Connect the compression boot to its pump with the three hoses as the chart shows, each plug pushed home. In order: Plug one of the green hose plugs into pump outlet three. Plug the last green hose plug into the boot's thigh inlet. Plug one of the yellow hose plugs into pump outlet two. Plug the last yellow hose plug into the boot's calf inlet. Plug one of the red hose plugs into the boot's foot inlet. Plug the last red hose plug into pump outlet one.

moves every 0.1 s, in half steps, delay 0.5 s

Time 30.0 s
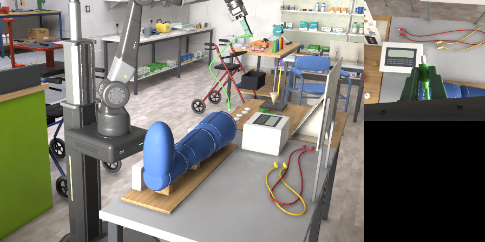C519 R572555699547587486473499404015e458515686

R534554534502506502500
R533552532500506502500
R533552530500506502500
R529550527502506500500
R520538520502504500500
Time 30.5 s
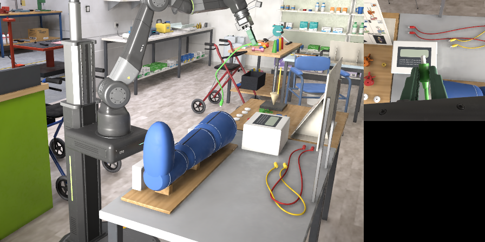C519 R583568714545588485469500405015e470521695

R511524513502504500500
R503510506
R498502502500500500500
R496498498
hold
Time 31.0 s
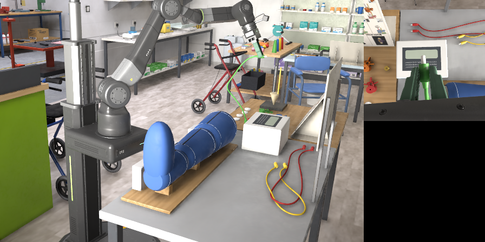C519 R592583723542589483463499407015e481529702

hold
hold
hold
hold
hold
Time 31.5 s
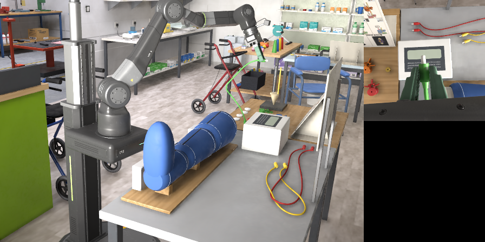C519 R593585724542589483462500407015e482530703

hold
hold
hold
hold
hold
